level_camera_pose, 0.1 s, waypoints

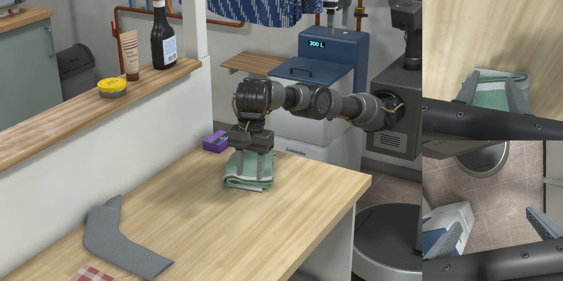R 424 672 2234, 0 100 0, -57 0 -82, 110. L 66 823 1465, -4 100 -4, -90 -2 44, 45. Camera 879, -2 44 90, 100 4 0
R606668809500600500443500418110 L517706616496600496410498544045

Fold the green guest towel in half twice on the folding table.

L516706616494600496410497544045
